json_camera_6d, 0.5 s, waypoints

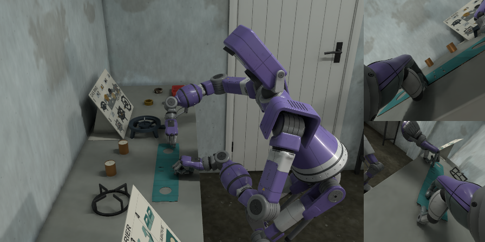R -38 130 1862, 3 93 36, 0 36 -93, 17, tips 17 24 106, 17 69 107, 6 44 74, -10 40 66. L -26 236 1622, -64 67 38, 77 58 26, 0, tips 21 -44 81, 17 -47 124, 6 -44 74, -10 -40 66. Base. Camera 946, -3 -89 -45
{"right": {"position": [-0.038, 0.130, 1.862], "rotation": [1.000, -0.026, -0.013, -0.003, 0.356, -0.934], "gripper": 0.017, "thumb": [0.017, 0.024, 0.106], "index": [0.017, 0.069, 0.107], "middle": [0.006, 0.044, 0.074], "ring": [-0.010, 0.040, 0.066]}, "left": {"position": [-0.026, 0.236, 1.622], "rotation": [0.047, -0.453, 0.890, 0.771, 0.583, 0.256], "gripper": 0.000, "thumb": [0.021, -0.044, 0.081], "index": [0.017, -0.047, 0.124], "middle": [0.006, -0.044, 0.074], "ring": [-0.010, -0.040, 0.066]}, "base": [0.000, 0.000, 0.000]}

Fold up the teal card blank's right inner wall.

{"right": {"position": [-0.039, 0.111, 1.845], "rotation": [1.000, -0.027, -0.013, -0.003, 0.355, -0.935], "gripper": 0.017, "thumb": [0.017, 0.024, 0.107], "index": [0.017, 0.069, 0.108], "middle": [0.006, 0.044, 0.074], "ring": [-0.010, 0.040, 0.066]}, "left": {"position": [-0.024, 0.247, 1.625], "rotation": [0.044, -0.446, 0.894, 0.784, 0.570, 0.246], "gripper": 0.000, "thumb": [0.021, -0.044, 0.081], "index": [0.021, -0.032, 0.118], "middle": [0.006, -0.043, 0.074], "ring": [-0.010, -0.040, 0.066]}, "base": [0.000, 0.000, 0.000]}
